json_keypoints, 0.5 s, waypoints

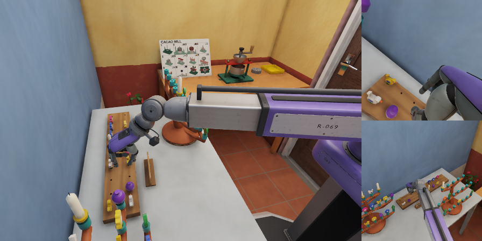R 775 -191 959, 4 0 -100, 100 8 4, 13, tips 15 25 122, 15 70 123, 6 36 87, -9 32 78, -18 32 70. Base. Camera 683 267 1468, -17 -78 -60, -98 18 4
{"arm": {"points": [770.3, -190.9, 1079.1, 758.2, -192.5, 958.6, 791.0, -190.0, 959.7], "thumb": [15.0, 25.4, 121.7], "index": [15.2, 70.2, 123.0], "middle": [6.5, 36.5, 87.0], "ring": [-9.1, 31.8, 78.4], "little": [-17.9, 31.8, 69.7]}, "base": [0.0, 0.0, 0.000]}

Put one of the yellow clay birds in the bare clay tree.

{"arm": {"points": [823.1, -108.6, 1003.9, 810.5, -109.7, 883.4, 843.5, -107.1, 884.5], "thumb": [15.2, 25.0, 122.3], "index": [15.2, 69.2, 123.0], "middle": [5.7, 35.9, 86.3], "ring": [-9.1, 31.6, 77.6], "little": [-17.7, 32.1, 70.5]}, "base": [-0.1, 0.3, 0.000]}
